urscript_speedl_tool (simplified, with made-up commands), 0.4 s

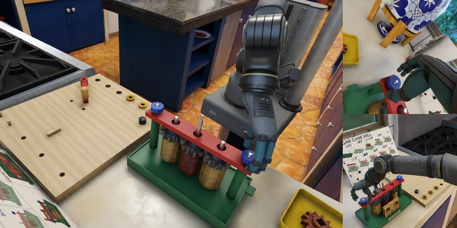R 185 305 297, 0 100 -1, -5 -1 -100, 48, tips 13 11 104, 18 72 106, 3 70 106. Base. Camera 471, 7 61 79, 99 -11 0

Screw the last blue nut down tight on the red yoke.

speedl(in_tool([0.000, 0.001, 0.008, 0.00, 0.00, 0.00]), a=5)
rq_move(109)
set_thumb([0.000, 0.000, 0.000])
set_index([0.000, -0.005, 0.000])
set_middle([0.000, -0.005, 0.000])
set_base([0.000, 0.000, 0.000])
